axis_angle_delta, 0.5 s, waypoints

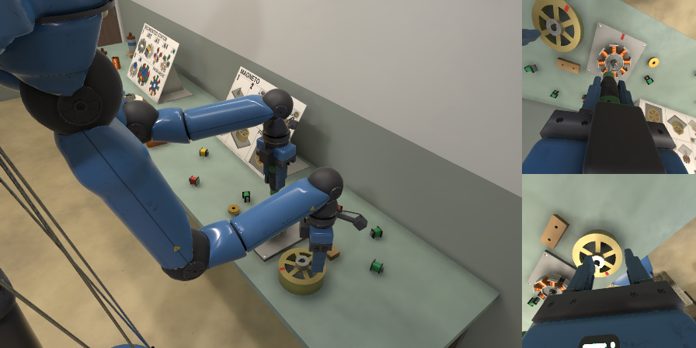R 475 -363 112, 0 0 -100, -77 -63 1, 55. L 550 -169 207, 0 0 -100, 6 100 0, 30. Base. Camera -109 -683 836, 62 53 -59, 65 -76 1

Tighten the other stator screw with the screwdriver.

right position: -0.1 0.1 0.1; rotation: 0.54 -0.01 -0.84 0.7
left position: -0.1 -0.2 0.1; rotation: 0.00 0.00 1.00 58.3; gripper: 0.0
base: 0.0 0.0 0.0
